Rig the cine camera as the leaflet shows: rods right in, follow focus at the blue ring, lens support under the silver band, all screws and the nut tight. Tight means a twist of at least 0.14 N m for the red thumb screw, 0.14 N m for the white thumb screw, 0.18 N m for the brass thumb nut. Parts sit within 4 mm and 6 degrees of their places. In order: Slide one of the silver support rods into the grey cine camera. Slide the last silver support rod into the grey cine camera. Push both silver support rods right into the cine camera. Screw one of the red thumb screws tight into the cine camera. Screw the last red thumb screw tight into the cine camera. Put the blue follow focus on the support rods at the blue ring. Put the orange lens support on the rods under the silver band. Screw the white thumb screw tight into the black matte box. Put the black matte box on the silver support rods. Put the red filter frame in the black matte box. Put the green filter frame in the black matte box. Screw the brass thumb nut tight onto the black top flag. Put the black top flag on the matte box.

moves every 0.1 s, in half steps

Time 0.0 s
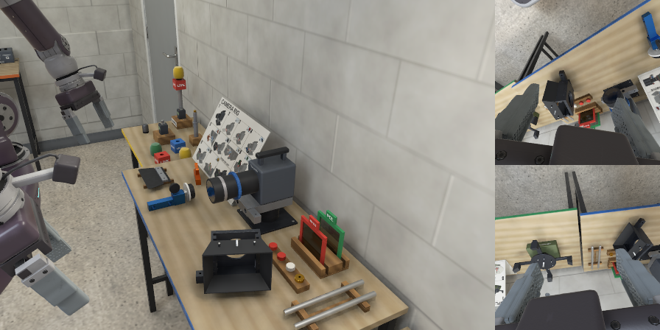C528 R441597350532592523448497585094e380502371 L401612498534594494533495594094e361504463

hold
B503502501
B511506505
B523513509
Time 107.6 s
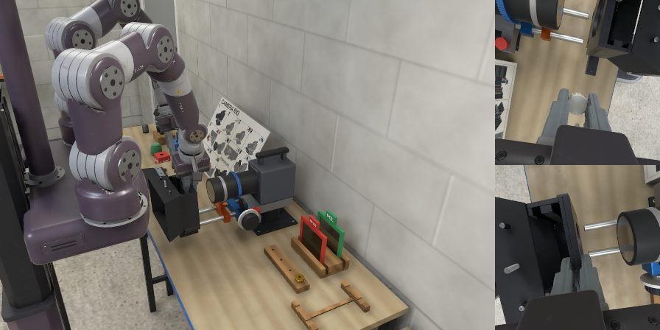C528 R457660507487595527590499544011e448546457 L445651545516594470411501454023e414535536

R501496499
hold
hold
R503494503503502503500
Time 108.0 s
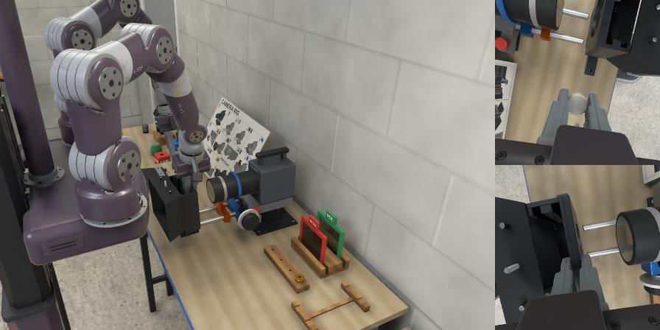C528 R457660507488595528590499544011e448546456 L445651545516594470411501454023e414535537

R507492505506502503500
R506492503
R501494499501500501500
R499496499501500501500
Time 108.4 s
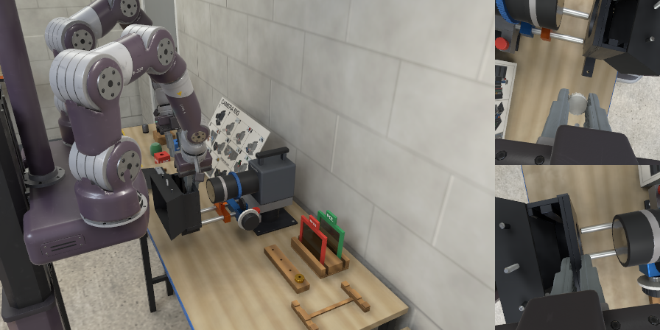C528 R458659508487594530590499543011e449547456 L445651545516594470411501454023e414535537

hold
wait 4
R500496497
R501496499
R501496499
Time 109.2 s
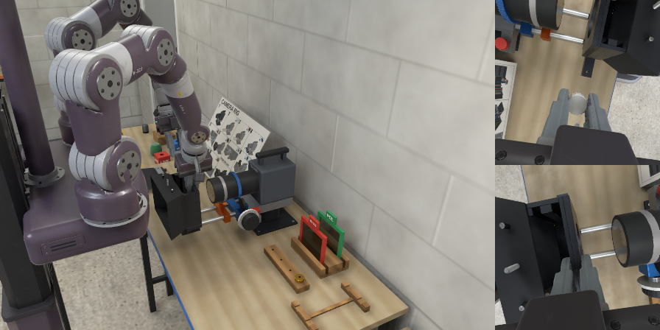C528 R458659508487594531590499543011e449547456 L445651545516594470411501454023e414535537

R501496499
R506496500
R508496500
R510496502
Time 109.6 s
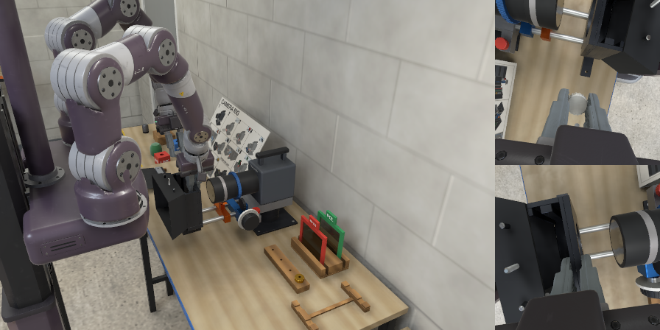C528 R460659509486594530590499543011e450547456 L445651545516594470411501454023e414535537

R504496502
hold
R499496499
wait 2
R501496499
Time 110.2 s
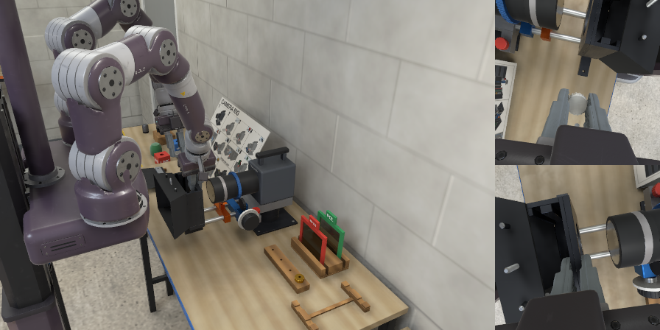C528 R460659509487594531590499543011e450547456 L445651545516594470411501454023e414535537

R506496500
R508496503
R508496503
R510496502
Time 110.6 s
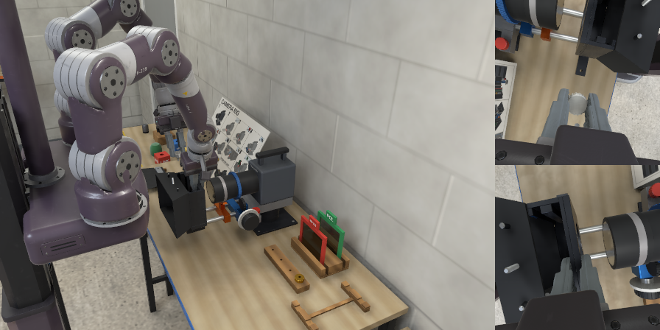C528 R462659510487594531590499544011e451547457 L445651545516594470411501454023e414535536

R510496502
R508496503
R508496503
R510496502
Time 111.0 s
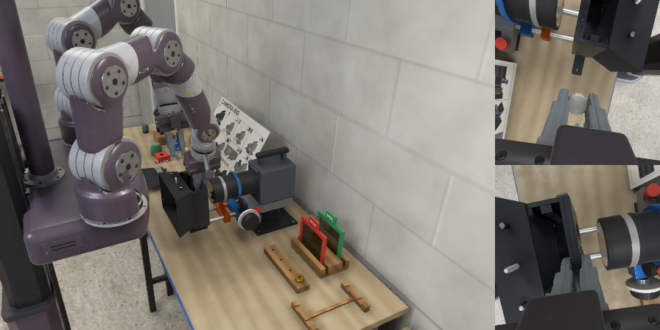C528 R464659511486594531590499543011e452548458 L445651545516594470411501454023e414535537

R510496502
R507496502
hold
hold
